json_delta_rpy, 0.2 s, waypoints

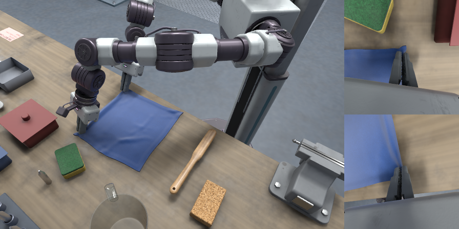R 569 91 3, 30 33 -90, 74 -67 0, 4. L 722 275 1, 32 18 -93, 50 -86 0, 5. Camera 520 774 652, -15 -63 -76, -98 17 5

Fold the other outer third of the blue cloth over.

{"right": {"position": {"x": -10.2, "y": 11.6, "z": 34.7}, "rotation": {"roll": -0.1, "pitch": 0.1, "yaw": -0.2}, "grip": 0.06}, "left": {"position": {"x": -17.7, "y": 8.7, "z": 35.2}, "rotation": {"roll": 0.2, "pitch": 0.4, "yaw": 0.5}, "grip": 0.06}}
